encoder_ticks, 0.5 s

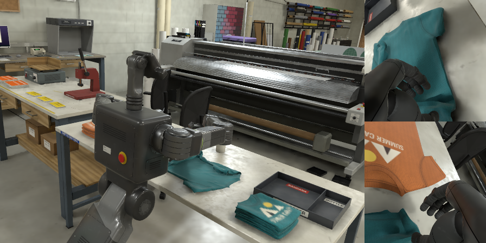R joints 86 -2 -95 48 96 -40 -12, 607 140 68, 5 8 -100, 53 85 9, 38, tips 15 21 124, 21 73 125, 4 73 126, -12 73 122, -28 76 110. L joints 82 59 -92 125 85 -54 -12, 350 142 67, -2 10 -99, -23 97 10, 38, tips 15 -20 124, 21 -73 126, 4 -73 125, -12 -74 122, -27 -76 109. Torso joints 283. Base. Camera -770 -941 778, 71 63 -31, 68 -74 6
3022,2023,966,2589,3144,1596,1909,38,15,21,124,21,73,125,4,73,126,-12,73,122,-28,76,110,2982,2719,1005,3470,3020,1435,1908,38,15,-20,124,21,-73,126,4,-73,125,-12,-74,122,-27,-76,109,283,0,0,2048

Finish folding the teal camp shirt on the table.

3022,2023,966,2589,3144,1596,1909,38,15,21,124,21,73,125,4,73,126,-12,73,122,-28,76,110,2981,2711,1005,3468,3016,1434,1914,38,16,-20,124,21,-73,126,4,-73,125,-13,-74,122,-27,-76,109,283,0,0,2048
